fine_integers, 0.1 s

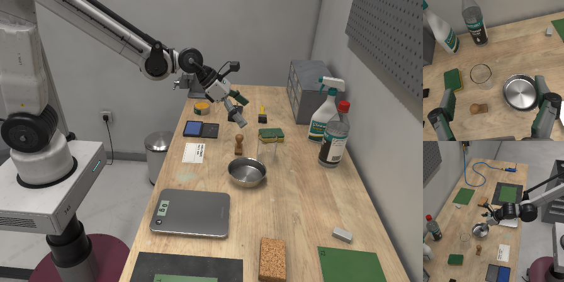R 701 117 1087, 73 -2 -69, -4 -100 -1, 126. Camera 666 -751 1558, -7 83 -56, 100 10 1
70106,11737,108690,28763,-679,12407,12600

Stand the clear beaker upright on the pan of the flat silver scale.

72797,15108,107490,28882,496,12768,12600
